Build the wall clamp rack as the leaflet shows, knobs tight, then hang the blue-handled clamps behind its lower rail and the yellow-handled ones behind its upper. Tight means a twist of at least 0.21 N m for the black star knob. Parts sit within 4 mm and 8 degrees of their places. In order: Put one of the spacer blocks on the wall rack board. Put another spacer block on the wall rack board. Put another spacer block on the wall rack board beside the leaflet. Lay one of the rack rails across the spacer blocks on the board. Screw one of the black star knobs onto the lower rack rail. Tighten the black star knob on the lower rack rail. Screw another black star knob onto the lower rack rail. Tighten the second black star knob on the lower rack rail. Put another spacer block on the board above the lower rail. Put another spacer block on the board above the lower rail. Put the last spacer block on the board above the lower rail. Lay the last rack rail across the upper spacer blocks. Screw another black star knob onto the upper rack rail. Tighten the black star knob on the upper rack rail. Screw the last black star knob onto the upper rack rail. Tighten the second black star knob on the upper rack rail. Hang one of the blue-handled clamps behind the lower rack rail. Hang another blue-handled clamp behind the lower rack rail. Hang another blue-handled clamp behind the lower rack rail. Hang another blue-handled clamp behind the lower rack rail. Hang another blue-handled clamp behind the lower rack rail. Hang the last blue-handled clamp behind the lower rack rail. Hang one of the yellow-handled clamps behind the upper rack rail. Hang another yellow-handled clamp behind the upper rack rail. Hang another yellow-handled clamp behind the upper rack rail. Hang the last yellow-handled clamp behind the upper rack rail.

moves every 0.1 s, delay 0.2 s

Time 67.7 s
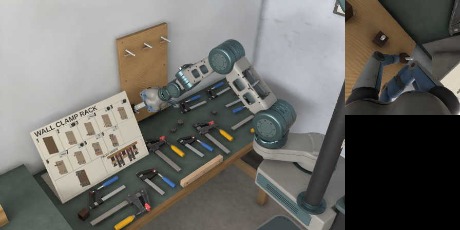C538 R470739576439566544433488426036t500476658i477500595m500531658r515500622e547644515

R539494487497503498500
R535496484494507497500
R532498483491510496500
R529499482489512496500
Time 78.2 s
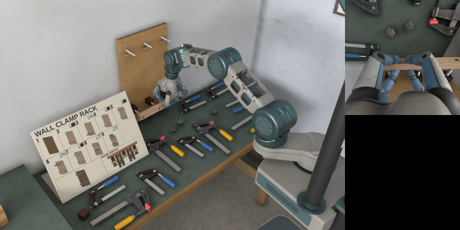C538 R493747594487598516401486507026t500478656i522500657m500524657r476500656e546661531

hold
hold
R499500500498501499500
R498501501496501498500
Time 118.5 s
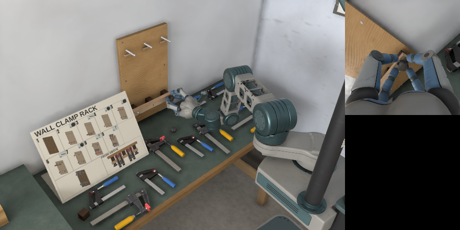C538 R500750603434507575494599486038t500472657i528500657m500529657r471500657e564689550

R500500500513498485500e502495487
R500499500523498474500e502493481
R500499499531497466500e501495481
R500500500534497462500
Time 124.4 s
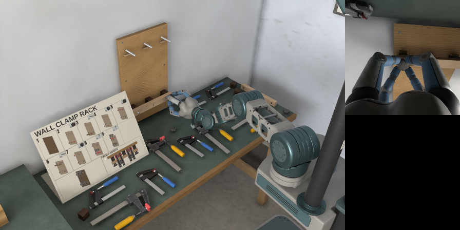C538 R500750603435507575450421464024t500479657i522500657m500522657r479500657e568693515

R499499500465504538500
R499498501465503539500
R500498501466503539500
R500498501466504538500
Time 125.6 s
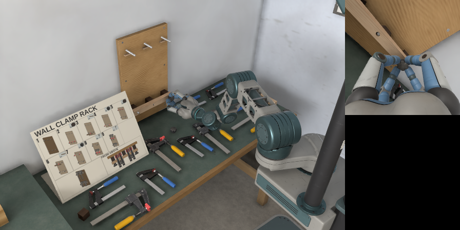C538 R500750603434507575575507565024t500479657i521500656m500522657r479500657e564686536

R501499501465503538500
R500499502465504539500
R500499502466504539500
R501500501466503538500m501482491r518500490
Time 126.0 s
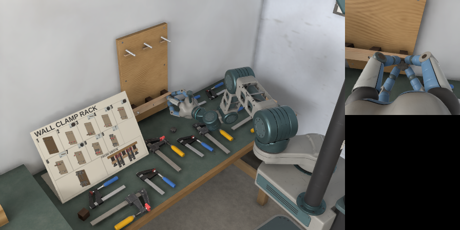C538 R500750603434507575554575539024t500480656i521500656m500523657r479500657e564686544

R501500501467503537500
R500500502472503531500
R500500502479502523500
R501500501488501513500
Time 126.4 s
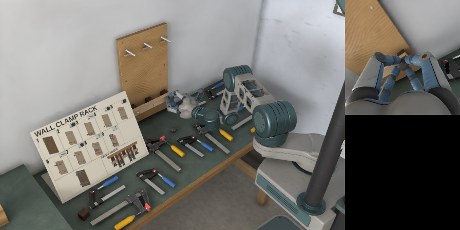C538 R500750603434507575502600492024t500480656i522500656m500523657r479500657e563688550

hold
hold
R500500501500500500500
R500500501497500504500
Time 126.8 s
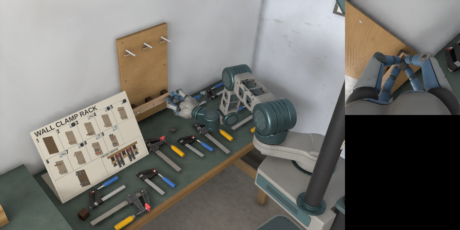C538 R500750603434507575494599485024t500480656i522500656m500523657r479500657e563689552

R500500501493501508500
R501500501489501512500
R501500501486501515500
R500500501485501517500
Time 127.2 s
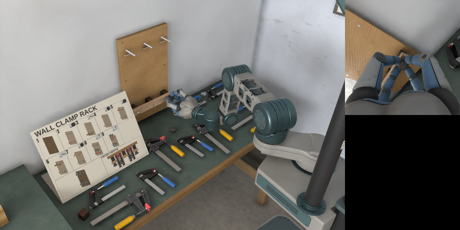C538 R500750603434507575482595476024t500480656i522500657m500523657r479500656e563690553

R500500501485502517500
R500500501485502517500
R500500501484502517500
R500500501484501517500
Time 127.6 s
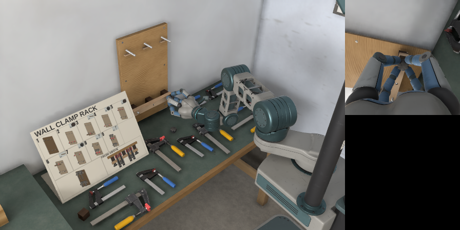C538 R500750603434507575456577454024t500480656i522500657m500523657r479500656e563691554

R500500501485501517500
R500500500487501514500
R500500500490501510500
R500500500495501506500t500508497i486500494m501484493r514500494
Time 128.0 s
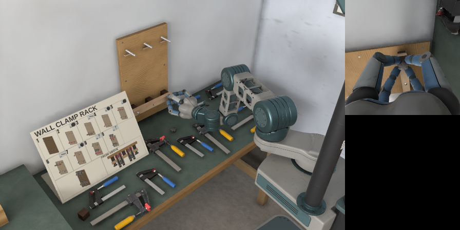C538 R500750603434507575441557443024t500480656i522500657m500523657r480500656e563691555

Rt500509496i484500493m501482492r516500493
R500500500500500500500t500507497i488500495m501487494r511500495
Rm501487494
Rt500506497i490500495m501489495r510500495
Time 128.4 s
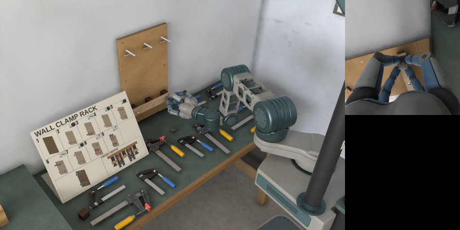C538 R500750603434507575437551441024t500480657i522500657m500523657r479500657e563691554

Rt500502499i496500498m500496498r504500498
Rt500499500i501500500m500501500r499500500e501498497
Rt500497500i503500500m500503500r497500500
Rt500495500i505500500m500505500r495500500
Rr496500500
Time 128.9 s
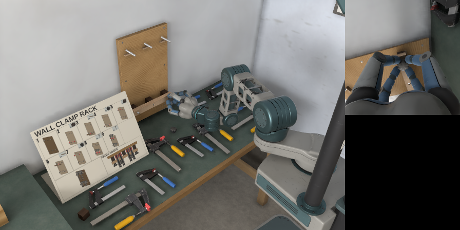C538 R500750603434507575438551441027t500478657i524500657m500524657r478500657e563690553

R501500500t500497500m500502500
Rt500498500r498500500
R500500500501500499500
R500500500507499492500t500498501r498500501e501496493
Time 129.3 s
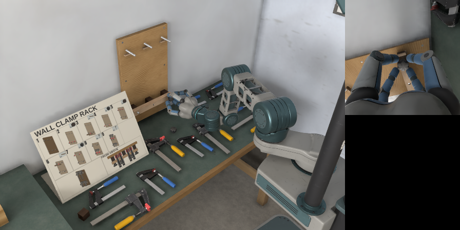C538 R500750603434507575438551441035t500474657i528500657m500528657r474500657e563690554

R500500500514498484500e502493486
R500499499524498473500e502492484
R500500500532497464500e501494484
R500500500535497460500e501493483
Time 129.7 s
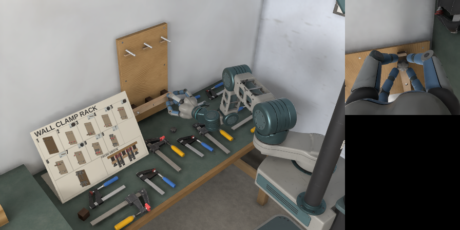C538 R500750603434507575449569449037t500472657i528500657m500528657r472500658e564688549

R501499500536497459500
R501500499536497459500
R500500500536497459500
R500500500536496459500
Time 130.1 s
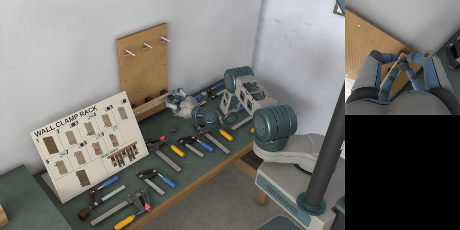C538 R500750603435507575503600494037t500472658i528500657m500528657r471500658e564686542

R500500500536496459500
R501500500536497460500
R500500499536497460500
R500500499536497459500
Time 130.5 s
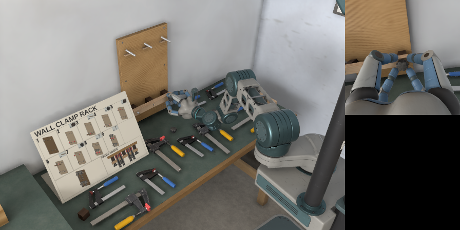C538 R500750603435507575557570543037t500472658i528500657m500528657r471500658e564686535

R501500500536496459500
R501500500536496459500
R501500500536497459500
R500499499536497460500
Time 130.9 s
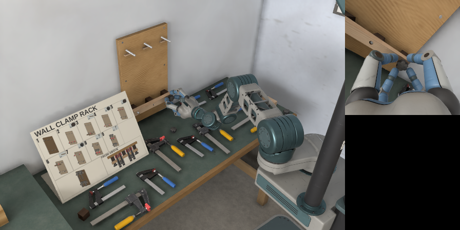C538 R500750603434506575575496566037t500472658i528500657m500528657r471500658e566687527

R500500499536496460500
R500500500536496459500
R500500500536497459500
R500500500536497459500
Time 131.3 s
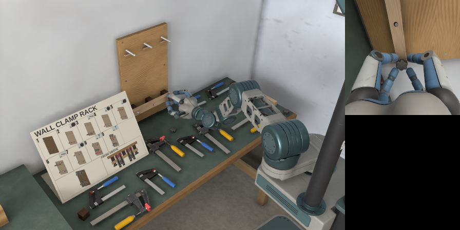C538 R500750603434506575546425547037t500472658i528500657m500528657r471500658e567690521

R500500500536497460500
R500500500530497467500
R500500500521498476500
R500500500511499487500
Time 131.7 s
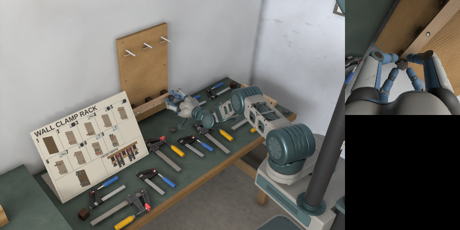C538 R500750603434506575490401499037t500472658i528500657m500528657r471500658e568693516

R500500500504500495500
R500500500501500499500
Re502506492
hold
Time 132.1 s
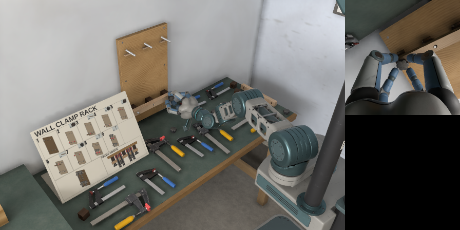C538 R500750603434507575473405484037t500472658i528500657m500528657r471500658e568693515

hold
Rt500505500i496500500m500496500r505500500
Rm500495500r506500500
Rt500505500i496500500
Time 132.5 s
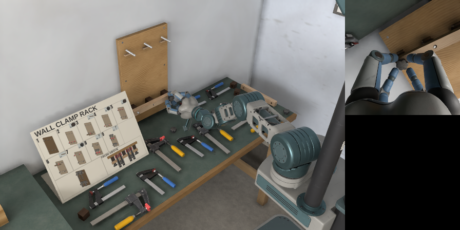C538 R500750603434506575473405484037t500472658i528500657m500528657r472500658e569695513

Rt500501500i495500500m500495500r506500500
Ri500500501m500495500r506500500
Rt500504498i497500498m500497498r504500498
Rt500509496i489500495m500491495r510500495
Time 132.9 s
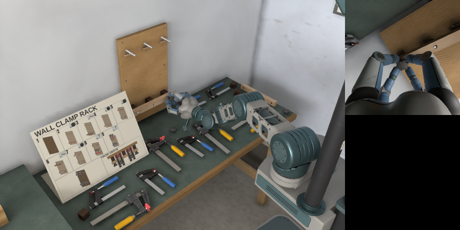C538 R500750603434506575473405485029t500476658i525500658m500523658r477500658e569695513

Rt500511496i486500493m500488494r513500493
Rt500509496
R499500500r512500494
hold
R499500501
Rt500509496i487500494m500488494r513500494
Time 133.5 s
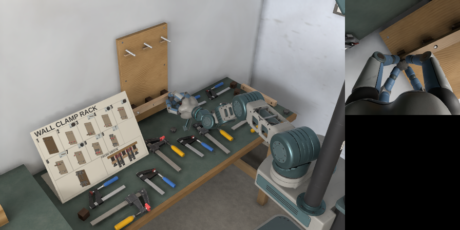C538 R500750603434506575473405484026t500477657i524500657m500522657r479500657e569695513

Ri486500494m500487494
R500500500499500501500t500510496i484500493m500485493r515500493
R499500500495500505500t500512495i482500491m500483492r517500491
R499500500490501511500
R499500500485502517500
R499500500482502520500m501484492
